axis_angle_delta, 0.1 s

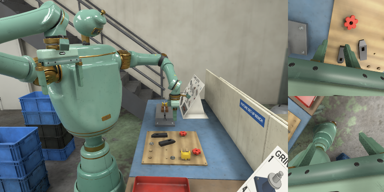R 328 -291 451, 0 0 -100, 0 -100 0, 110. L 339 379 109, 0 0 -100, 56 -83 0, 42. Base. Camera 925 -584 588, -63 73 -28, 76 64 -4

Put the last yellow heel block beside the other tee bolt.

right position: 0.0 0.0 0.0; rotation: 0.94 0.31 -0.15 0.1
left position: 3.6 -4.1 0.0; rotation: -0.13 -0.98 -0.16 0.3
base: 0.0 0.0 0.0
